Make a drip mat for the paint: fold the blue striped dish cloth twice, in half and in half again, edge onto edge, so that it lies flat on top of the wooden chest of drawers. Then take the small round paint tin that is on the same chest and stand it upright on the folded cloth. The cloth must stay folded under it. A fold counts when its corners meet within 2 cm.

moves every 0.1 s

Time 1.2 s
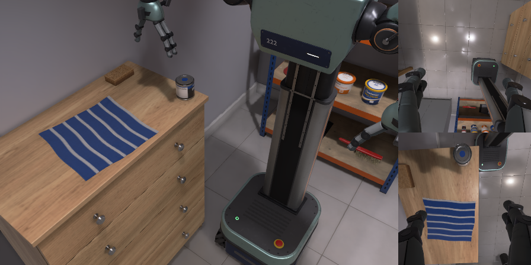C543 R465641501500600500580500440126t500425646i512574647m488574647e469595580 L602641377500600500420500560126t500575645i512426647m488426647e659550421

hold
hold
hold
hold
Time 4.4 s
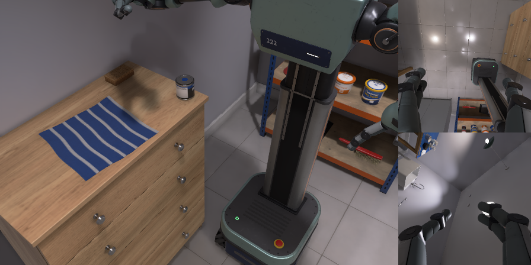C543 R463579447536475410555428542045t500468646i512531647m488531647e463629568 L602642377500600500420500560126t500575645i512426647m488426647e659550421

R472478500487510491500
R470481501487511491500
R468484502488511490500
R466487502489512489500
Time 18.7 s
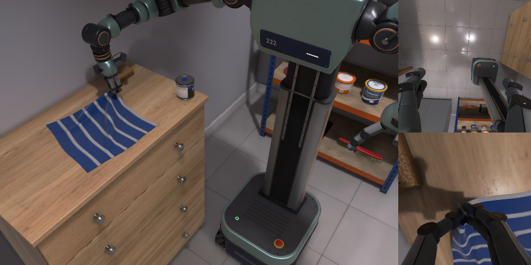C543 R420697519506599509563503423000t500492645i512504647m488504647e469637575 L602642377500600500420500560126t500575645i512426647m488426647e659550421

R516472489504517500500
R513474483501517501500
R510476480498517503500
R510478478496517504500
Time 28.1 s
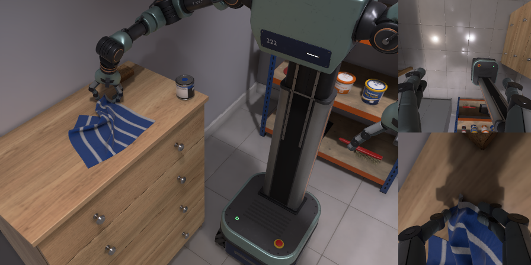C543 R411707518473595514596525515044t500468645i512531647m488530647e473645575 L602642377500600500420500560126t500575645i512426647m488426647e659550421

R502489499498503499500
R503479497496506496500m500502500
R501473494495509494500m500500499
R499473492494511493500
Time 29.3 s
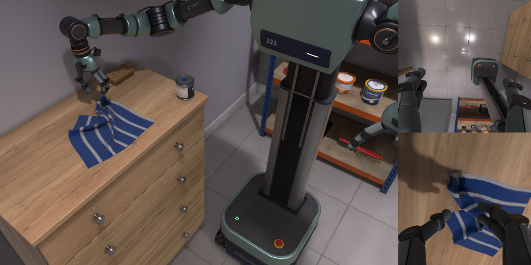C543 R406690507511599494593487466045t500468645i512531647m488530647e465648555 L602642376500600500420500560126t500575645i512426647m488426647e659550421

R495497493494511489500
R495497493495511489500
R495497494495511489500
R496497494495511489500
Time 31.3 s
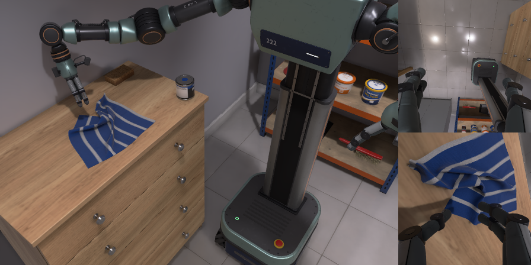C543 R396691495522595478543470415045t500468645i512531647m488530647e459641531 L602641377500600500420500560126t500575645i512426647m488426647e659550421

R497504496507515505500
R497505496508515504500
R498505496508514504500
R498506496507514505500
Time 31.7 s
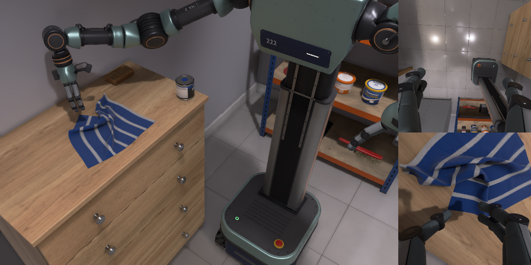C543 R394694493511598486524483404045t500468645i512531647m488530647e461645531 L602642376500600500420500560126t500575645i512426647m488426647e659550421

R498507497507514505500
R499507498508515504500
R499509497508515504500
R499511497507514505500
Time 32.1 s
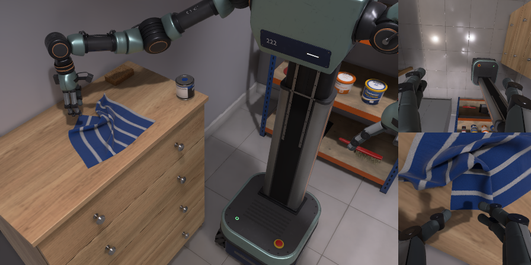C543 R393698492502600496503496400045t500468645i512531647m488530647e462648529 L602642377500600500420500560126t500575645i512426647m488426647e659550421

R500514499505509503500
R500515500503504502500
R500510500
hold
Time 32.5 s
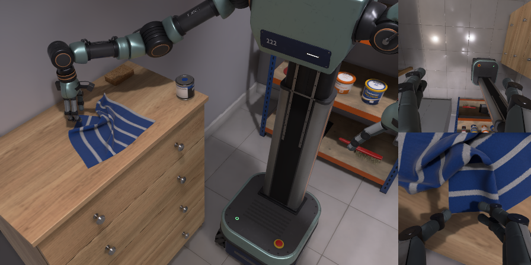C543 R392703491500600499497499400045t500468645i512531647m488530647e464650527 L602642376500600500420500560126t500575645i512426647m488426647e659550421

R502499501500500500500
hold
hold
R502504498
R503510496
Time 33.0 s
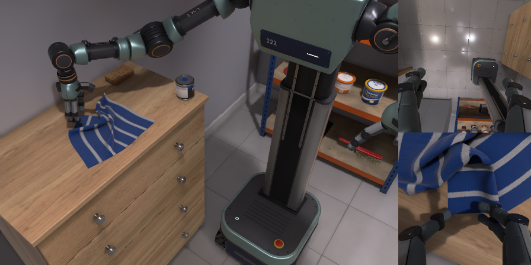C543 R393705491500600499497499400045t500468645i512531647m488530647e464651526 L602642377500600500420500560126t500575645i512426647m488426647e659550421

R503512496
R502510497499500500500
R502507498
R502503500
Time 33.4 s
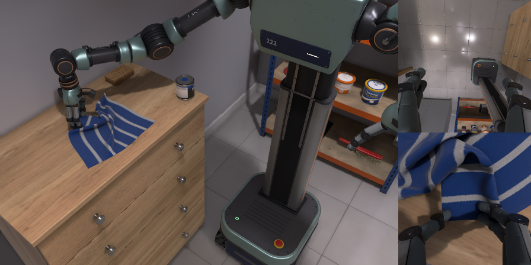C543 R393709489500600499497499400045t500468645i512531647m488530647e465652525 L602642376500600500420500560126t500575645i512426647m488426647e659550421

hold
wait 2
Rt500503501i500496500m500496500
R501501500t500504501i500495500m500495500
Rt500505500i500495500m500495500
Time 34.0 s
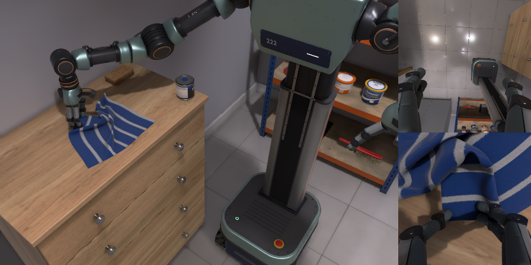C543 R393709489500600499497499400041t500470646i512528647m488528647e465652525 L602642376500600500420500560126t500575645i512426647m488426647e659550421

R501502499t500505500i500495500m500495500
Rt500506500i500495500m500495500
R501502498i500495500m500495500
Rt500505500i500495500m500495500
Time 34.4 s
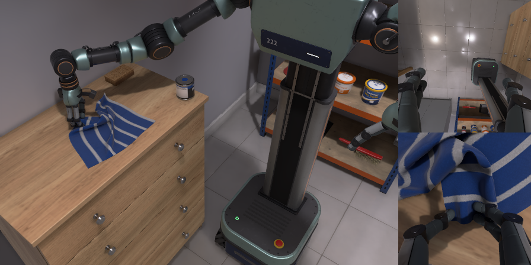C543 R393709489500600499497499400029t500476646i512522647m488522647e465651524 L602642376500600500420500560126t500575645i512426647m488426647e659550421

R501503499t500505500i500495500m500495500
R501503499t500505500i500495500m500495500
Rt500505500i500495500m500495500
R501502499t500505500i500495500m500495500
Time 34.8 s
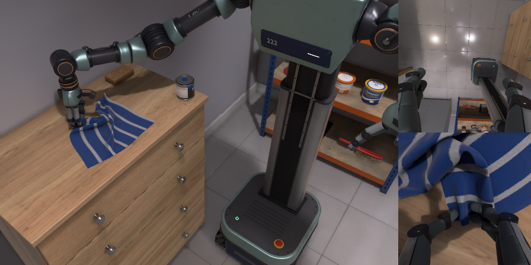C543 R393709488500600499497499400018t500481645i512516647m488516647e465651523 L602642376500600500420500560126t500575645i512426647m488426647e659550421

R501502499t500504500i500495500m500495500
R501503499t500504500i500495500m500495500
Rt500504500i500495500m500495500
R501502500t500504501i500495500m500495500
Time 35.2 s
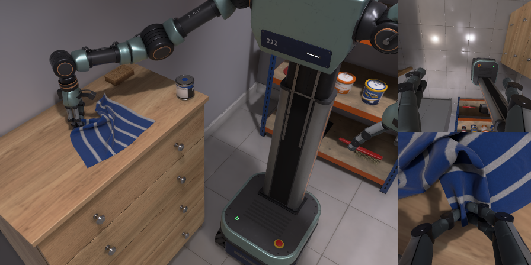C543 R393709488500600499497499400007t500486645i512511647m488511647e465651523 L602642376500600500420500560126t500575645i512426647m488426647e659550421

R501502500t500504501i500495500m500495500
R501502500t500504500i500495500m500495500
R501503500t500505500i500495500m500495500
Rt500505500i500494500m500495500
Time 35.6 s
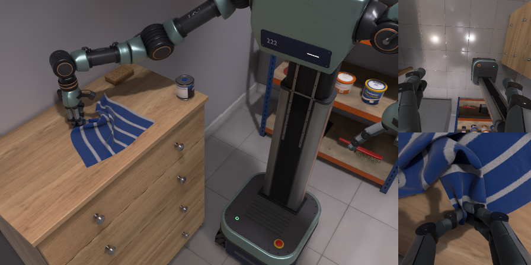C543 R393709487500600499497499400000t500491645i512505647m488506647e465651523 L602642377500600500420500560126t500575645i512426647m488426647e659550421

Rt500500501i500495500m500494500
Rt500508497i500493497m500493497
Rt500516492i500487493m500487493
R502503501t500522488i500483491m500483491
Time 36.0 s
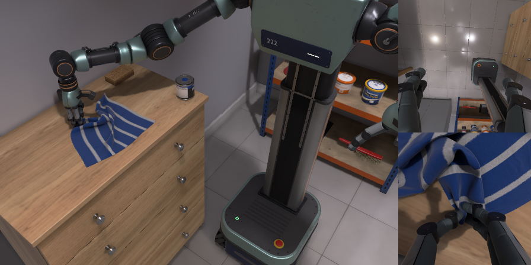C543 R393709487499600499497499400000t500491646i512503647m488504647e465651522 L602642376500600500420500560126t500575645i512426647m488426647e659550421

Rt500521489
hold
Ri500484492
hold
R501499501500499500500
R502499501501495501500
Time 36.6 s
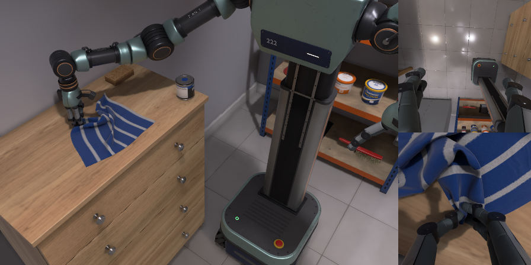C543 R393709487499600499498499400000t500492646i512503647m488504647e465651523 L602642376500600500420500560126t500575645i512426647m488426647e659550421

R503500502502490503500
R505498503502487504500
R505496504503485504500
R504495503503484505500
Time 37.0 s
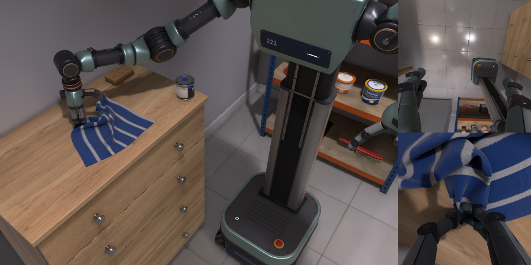C543 R394708488493600502519503402000t500492646i512503647m488504647e467655526 L602641377500600500420500560126t500575645i512426647m488426647e659550421

R504494502503483505500
R504493502504483505500
R503492500504484505500
R500490497505484504500
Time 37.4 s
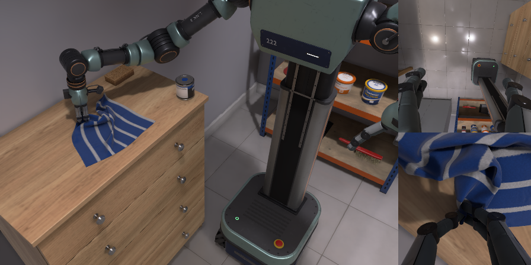C543 R395705488485599505542511410000t500492646i512503647m488504647e469659530 L602641377500600500420500560126t500575645i512426647m488426647e659550421

R497488494505484504500
R494489492505484504500
R491490490506484504500
R489491487506484504500
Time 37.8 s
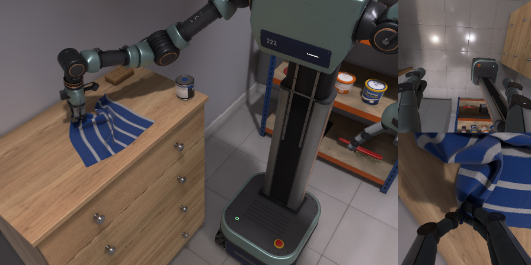C543 R391701484477597509562521424000t500492646i512503647m488504647e469658525 L602642376500600500420500560126t500575645i512426647m488426647e659550421

R487490485506485504500
R484490483506485504500
R481489480506486504500
R483490482504491502500
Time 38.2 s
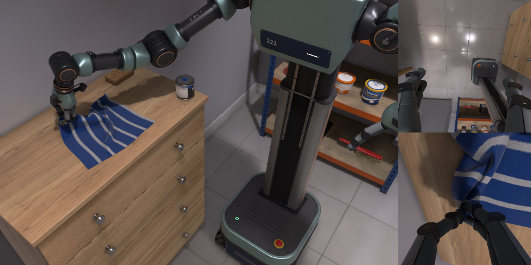C543 R383697476471595511575530441000t500492646i512503647m488504647e468652514 L602642376500600500420500560126t500575645i512426647m488426647e659550421

R486491484502495501500
R492495492
R498497498500500501500
hold
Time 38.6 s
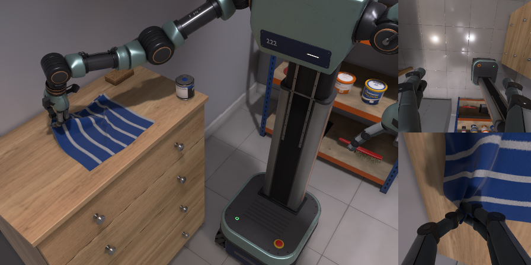C543 R380695472470595512576532443000t500492646i512503647m488504647e466645507 L602642376500600500420500560126t500575645i512426647m488426647e660550421

R502499502
hold
hold
hold
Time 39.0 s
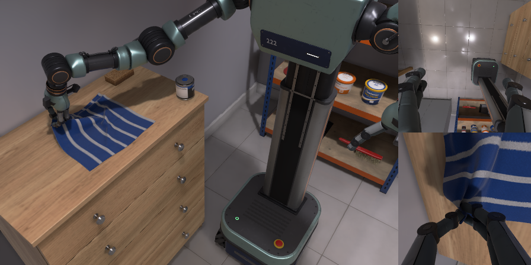C543 R380696473470595512576532443000t500492646i512503647m488504647e466645507 L602642376500600500420500560126t500575645i512426647m488426647e660550421

hold
hold
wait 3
R502503498496499505500
R503507495492498509500
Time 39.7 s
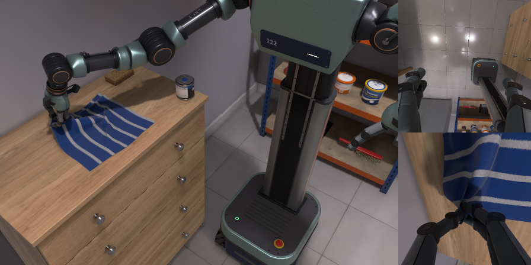C543 R380696472467594510575532443000t500492646i512503647m488504647e467648509 L602642376500600500420500560126t500575645i512426647m488426647e660550421

R502511495489497511500
R498511495487497511500
R493512498485498509500
R487510501483500507500
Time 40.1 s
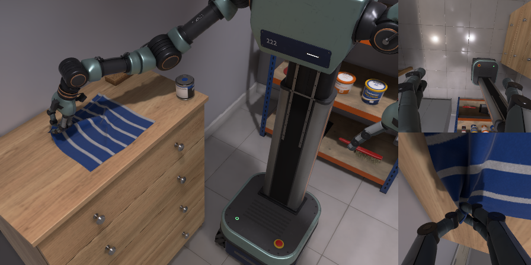C543 R379701469453588491572533439000t500492646i512503647m488504647e471659520 L602641377500600500420500560126t500575645i512426647m488426647e660550421

R485507503482501505500
R485506505482501504500
R487504506485501504500
R491502505489501503500
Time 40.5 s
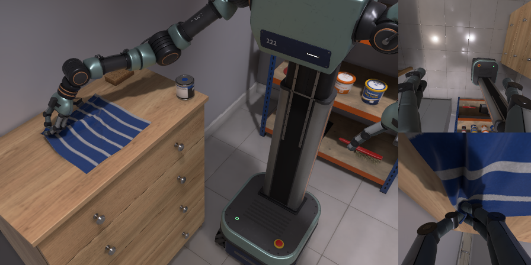C543 R372704470447580471570521431000t500492646i512503647m488504647e470660530 L602642376500600500420500560126t500575645i512426647m488426647e659550421

R496501503494500502500
hold
hold
hold
hold
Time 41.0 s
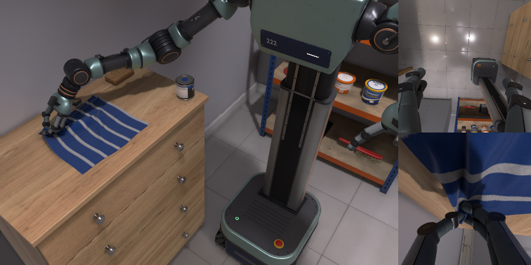C543 R370705470446577466569518430000t500492646i512503647m488504647e470660531 L602642376500600500420500560126t500575645i512426647m488426647e659550421

hold
R501498501
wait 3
Ri500485492m500484492
Rt500510494i500495496m500494496
Rt500491499i500513499m500512499
Rt500478500i500521499m500519499
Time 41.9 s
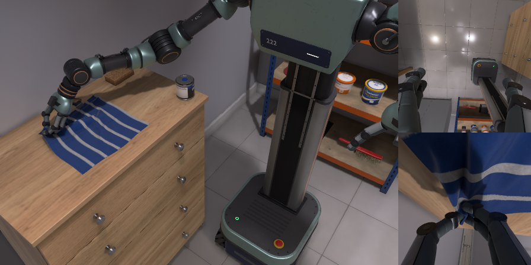C543 R370705470446577466569518430000t500492644i512505646m488506646e470660531 L602642376500600500420500560126t500575645i512426647m488426647e659550421

Rt500475501i500523500m500523500
Rt500484501i500519501m500518501
hold
Ri500505500
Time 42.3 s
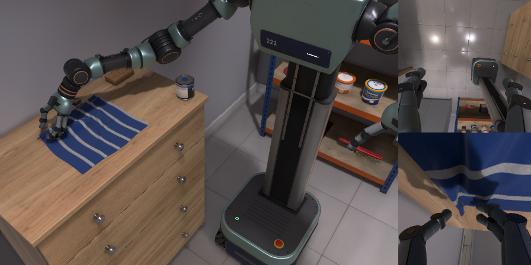C543 R370705470446577466569518430043t500469646i512529647m488529647e470660531 L602642376500600500420500560126t500575645i512426647m488426647e659550421

hold
hold
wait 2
R502497501
R506488502500499500500
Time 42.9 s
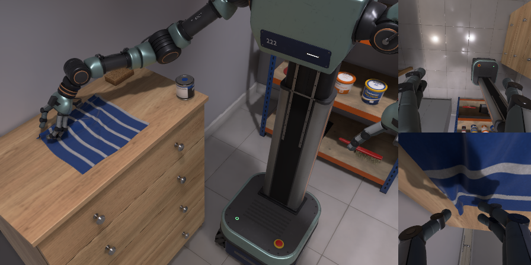C543 R371704470446577466569518430045t500468646i512530646m488530647e470660532 L602642376500600500420500560126t500575645i512426647m488426647e659550421

R510478503502499499500
R515472506503500497500
R519472509502502495500
R522478511501506492500
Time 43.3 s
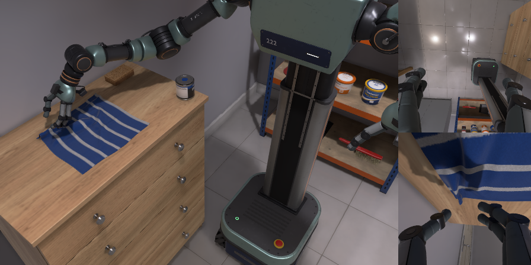C543 R378693473450581470569517430045t500468646i512530646m488530647e470660538 L602642377500600500420500560126t500575645i512426647m488426647e659550421

R523484512501509489500
R521490511500511487500
R519492510500511486500
R517494509500511487500
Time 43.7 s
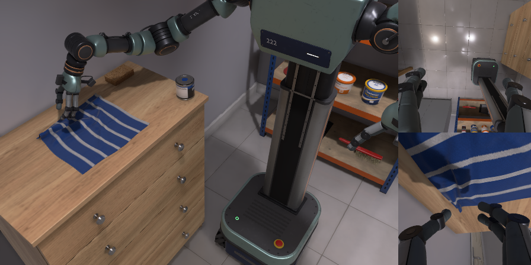C543 R386689478462590478559505419045t500468646i512530646m488530647e468658541 L602642376500600500420500560126t500575645i512426647m488426647e659550421

R516496509500511488500
R515496509500510489500
R512496507500507492500
R507498504500504495500
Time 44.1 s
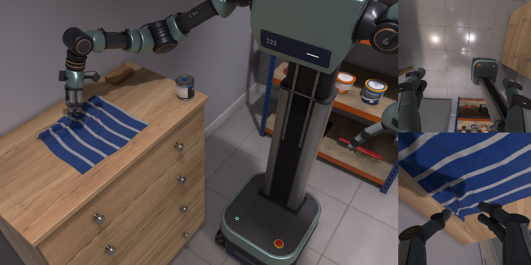C543 R392688481472594482548498412045t500468646i512530646m488530647e467656541 L602642377500600500420500560126t500575645i512426647m488426647e659550421

hold
hold
hold
hold
L502498501
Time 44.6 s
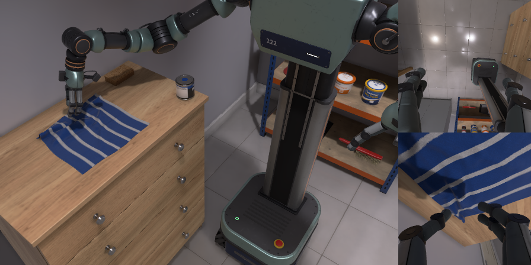C543 R392688481473595482548497412045t500468646i512530646m488530647e467656540 L602642376500600500420500560126t500575645i512426647m488426647e659550421

Re501498499 L502496501e498496499
Re502495499 L501492501e498492499
R501500501e503493499 L501489501e498488499
Re504491499 L501486501e498486499
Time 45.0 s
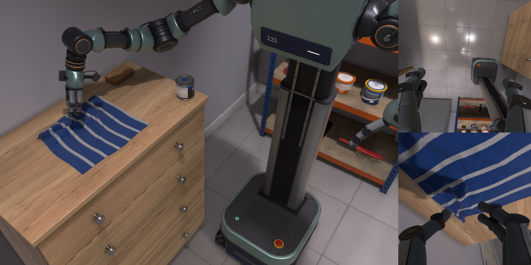C543 R392688481473595482548497412045t500468646i512530646m488530647e468654541 L602638377500600500420500560126t500575645i512426647m488426647e660547421

Re504490499 L501484501e498483499
Re505488499 L501481501e498481499
Re505487498 L502480501e498480499
Re505486497 L502480501e498480499
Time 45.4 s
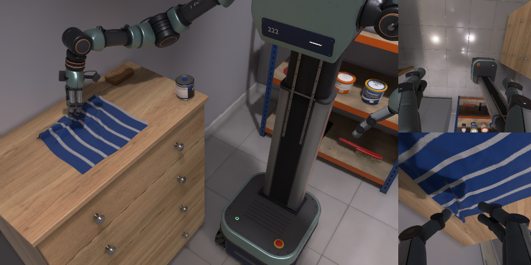C543 R392689482473595482548497412045t500468646i512530646m488530647e469648540 L602630377500600500420500560126t500575645i512426647m488426647e660539421

Re505487497 L501481501e498480499
Re504487497 L501482500e497481499
Re504488497 L501483500e498483499
R501498500e503490497 L501485501e498485499
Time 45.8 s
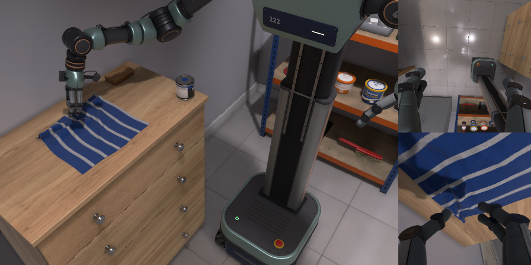C543 R392689482473595482548497412045t500468646i512530646m488530647e471643540 L602623376500600500420500560126t500575645i512426647m488426647e659531421

Re503492497 L502488501e498488500
L502491501e498492499
R501498501
hold
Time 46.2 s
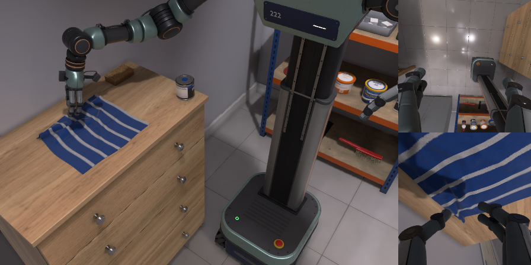C543 R392688481473595482548497412045t500468646i512530646m488530647e472640539 L602619376500600500420500560126t500575645i512426647m488426647e660527421

hold
hold
R503499512500502498500
R504499524501505496500
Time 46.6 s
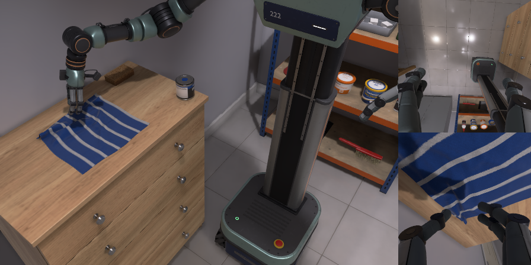C543 R393689485474595484545497411045t500468646i512530646m488530647e472640541 L602619376500600500420500560126t500575645i512426647m488426647e660527421

R504500533503509494500
R505501537503511491500
R505503537503512489500 L501499501
R505504535504513489500
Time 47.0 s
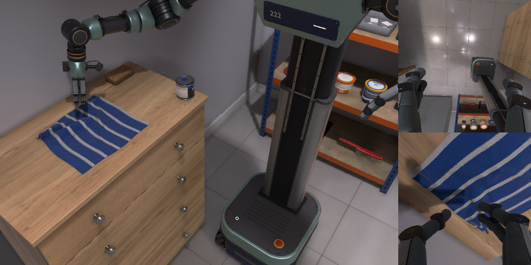C543 R394690500485599492529496405045t500468646i512530646m488530647e470636548 L602619377500600500420500560126t500575645i512426647m488426647e659527421

R505506535504513489500
R505508536504512490500
R506513537503510492500
R507517534502507494500
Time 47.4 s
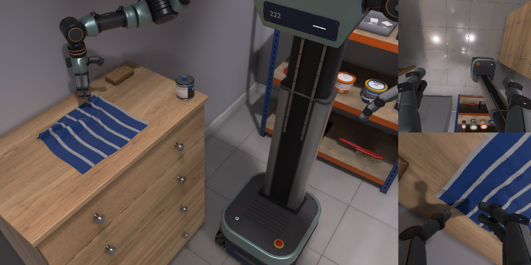C543 R396695516498600498513498401045t500468646i512530646m488530647e469633552 L602619376500600500420500560126t500575645i512426647m488426647e659527421

R507518526501504497500
R505515516
R503509507
hold
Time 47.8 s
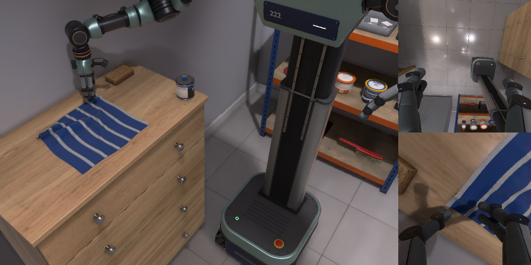C543 R397701522500600499510499401045t500468646i512530646m488530647e470633556 L602619377500600500420500560126t500575645i512426647m488426647e659527421

R501499500
hold
hold
R502503500500501500500
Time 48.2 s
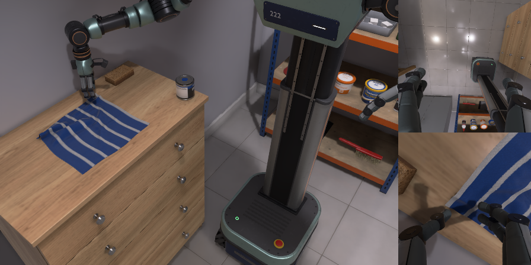C543 R397701522500600499510499401045t500468646i512530646m488530647e470633556 L602619376500600500420500560126t500575645i512426647m488426647e659527421

R502509498500502500500
R501511497500503500500
R500510497500503500500
R501510498
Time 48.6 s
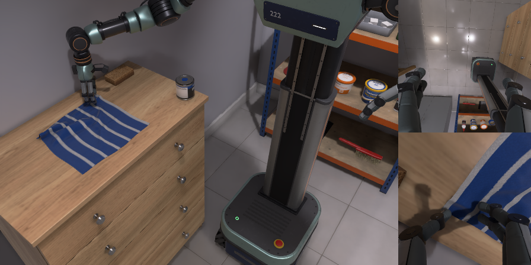C543 R397707521500600499506499400045t500468646i512530646m488530647e470635552 L602619376500600500420500560126t500575645i512426647m488426647e659527421

R501508499501501500500
R501505500
R501503500500501500500
R501501501
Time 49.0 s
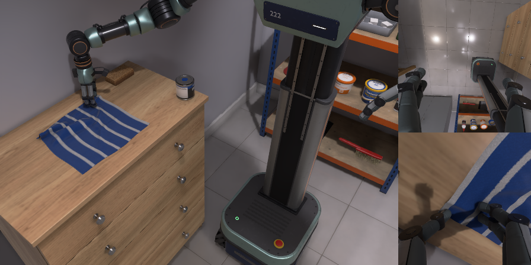C543 R397709520500600500505499400045t500468646i512530646m488530647e470636549 L602619377500600500420500560126t500575645i512426647m488426647e659527421

hold
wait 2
Rt500505500i500496500m500495500
R501501500
R501501499t500505500i500496500m500495500
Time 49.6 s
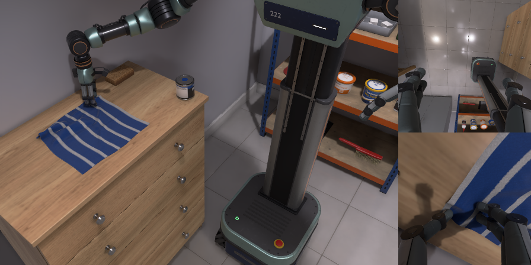C543 R397709520500600500505500400038t500472646i512527646m488527647e470636549 L602619377500600500420500560126t500575645i512426647m488426647e659527421

R502502498t500505500i500496500m500495500
Rt500505500i500496500m500495500
R501502499t500505500i500496500m500495500
R501502499t500505500i500496500m500495500
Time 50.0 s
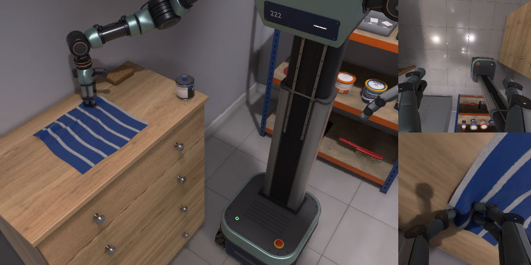C543 R397709520500600500505500400028t500477645i512523646m488521647e470636549 L602619376500600500420500560126t500575645i512426647m488426647e659527421

R501502499t500505500i500496500m500495500
R502503499t500505500i500496500m500495500
R502502499t500505500i500496500m500495500
R502502499t500504500i500496500m500495500
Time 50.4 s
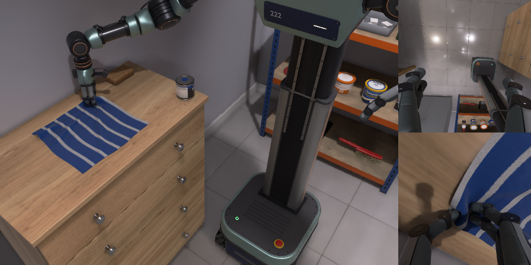C543 R397709519500600500505500400018t500482645i512518646m488516647e470636548 L602619376500600500420500560126t500575645i512426647m488426647e659527421

R501503499t500504500i500496500m500495500
R501503499t500504500i500496500m500495500
R502502499t500504500i500496500m500495500
R502502499t500504500i500496500m500495500
